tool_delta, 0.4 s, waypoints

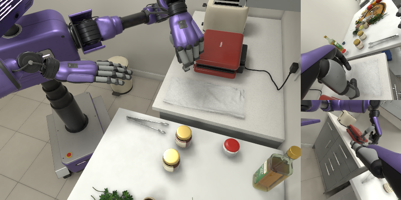R -324 758 694, 19 98 1, 92 -18 34, 52, tips 97 182 131, 47 251 169, 8 268 179, -31 254 170, -70 215 149. L 114 702 780, 13 99 -10, -20 12 97, 23, tips 29 -47 196, 29 -117 198, 11 -76 130, -17 -70 115, -37 -69 104. Camera 1754, -6 78 63, 100 7 0

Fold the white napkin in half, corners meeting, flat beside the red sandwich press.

done
